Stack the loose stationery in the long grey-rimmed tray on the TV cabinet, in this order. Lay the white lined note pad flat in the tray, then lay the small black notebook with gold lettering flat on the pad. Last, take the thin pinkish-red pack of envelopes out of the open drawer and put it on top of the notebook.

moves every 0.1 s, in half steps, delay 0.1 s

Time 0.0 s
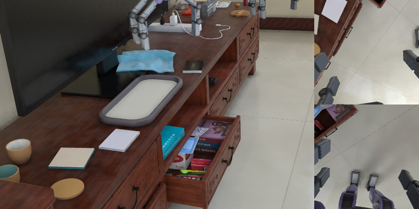C524 R591602655500600500592500539128e668564678 L501581535500600499592500540128e556525470

hold
Le497518499
Le491546499
Le487564501
Le486568503
Le484568509
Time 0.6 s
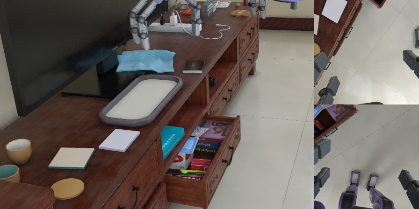C524 R591602655500600500592500539128e668564678 L501581535500600500592500540128e554534470

Le484564513
Le485562515
Re500496500 Le484564519
Le486554519
hold
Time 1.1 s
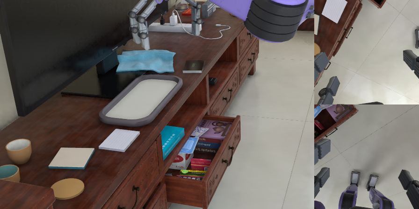C524 R591602655500600500592500539128e668564678 L501581535500600500592500540128e550552474

hold
hold
hold
hold
E500497
E500478
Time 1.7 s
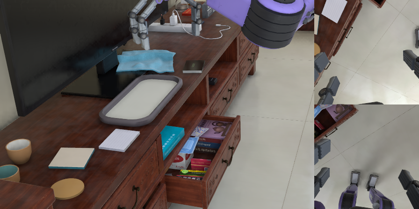C524 R591602655500600500592500539128e668565678 L501581535500600499592500540128e549555475

E500448
E500416
E476420
E448448
E440476
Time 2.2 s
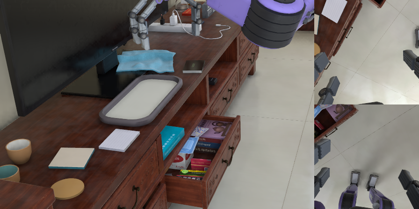C524 R591602655500600500592500539128e668565678 L501581535500600499592500540128e549555475

E457492
hold
hold
hold
hold
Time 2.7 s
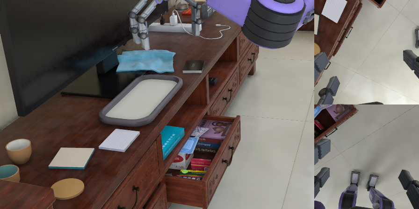C524 R591602655500600500592500539128e668565678 L501581535500600499592500540128e549555475

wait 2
L489514505500506500467e499488498
L478532511500514500500e499470496
L463556517500522500500e494456499
L451578521500530500500e488446504
L446586521501534502500e481472514
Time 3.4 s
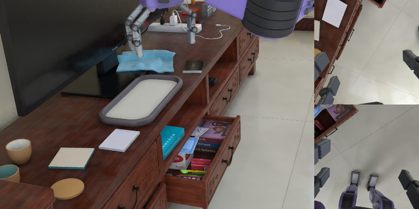C524 R591602655500600500592500539128e668564678 L497588537501600499595499530123e548549475

L446584521502536503500
L442584522502536503500
L439584524501536502500
Re500500500 L440582523500536503500e464534543
L441580525501536504500
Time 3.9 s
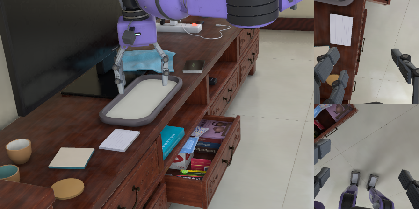C524 R591602655500600500592500539128e668564678 L482611543502600499600498497095e540548483

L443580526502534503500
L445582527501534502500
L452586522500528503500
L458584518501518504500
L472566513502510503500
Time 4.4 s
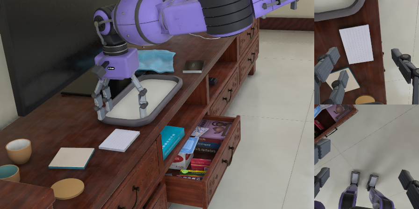C524 R591602655500600500592500539128e668564678 L467634550501600499594498467095e530556497

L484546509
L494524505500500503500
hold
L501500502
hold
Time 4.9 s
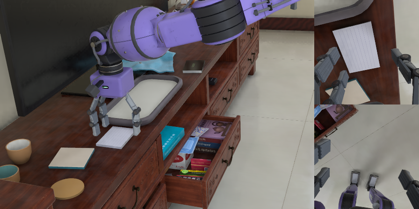C524 R591602655500600500592500539128e668564678 L463645552500600499593500463095e528561503

hold
hold
L493494515500498500500
L487490527
L483498532500496500500
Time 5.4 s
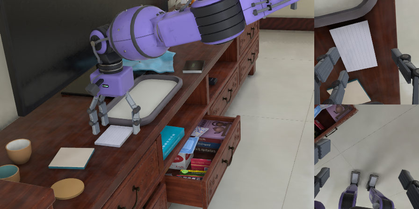C524 R591602655500600500592500539128e668564678 L462644554500600499593500464095e527561503

L483510527
L488510518
hold
hold
hold
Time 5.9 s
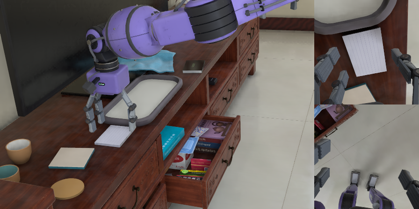C524 R591602655500600500592500539128e668564678 L460645559500600499594500465095e525562510

L500510500
L500520500
L500524497
L500522497
L502514499
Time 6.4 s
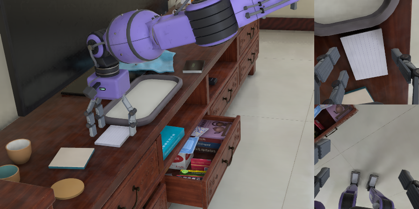C524 R591602655500600500592500539128e668564678 L460649558500600499594500465095e525564510

hold
hold
L500498500501500502470
hold
hold
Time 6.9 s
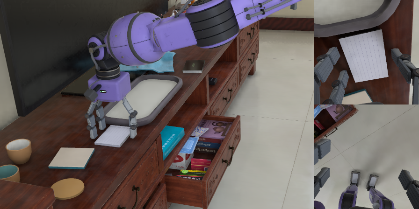C524 R591602655500600500592500539128e668564678 L460650558499600500594501465095e525565510

hold
hold
hold
hold
hold
L500490500
